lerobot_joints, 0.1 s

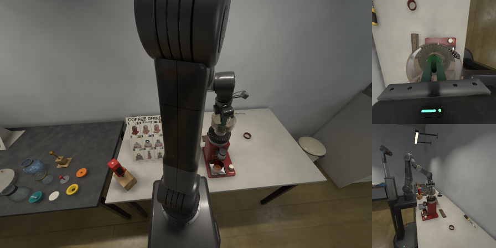R joints 23 16 107 -11 53 69, 365 -235 337, 2 -18 -98, -100 -9 0, 11. Torso joints 535. Base. Camera -89 -8 817, 69 -6 -72, -8 -100 0
{"j1.pos": 22.6, "j2.pos": 15.8, "j3.pos": 106.8, "j4.pos": -11.4, "j5.pos": 52.9, "j6.pos": 68.7, "grip.pos": 10, "t1.pos": 534.7, "forward.pos": 0.0, "left.pos": 0.0, "turn_left.pos": 0.0}

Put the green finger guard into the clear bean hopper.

{"j1.pos": 22.6, "j2.pos": 16.3, "j3.pos": 107.3, "j4.pos": -11.5, "j5.pos": 52.0, "j6.pos": 69.0, "grip.pos": 8, "t1.pos": 534.7, "forward.pos": -0.1, "left.pos": -0.1, "turn_left.pos": 0.0}
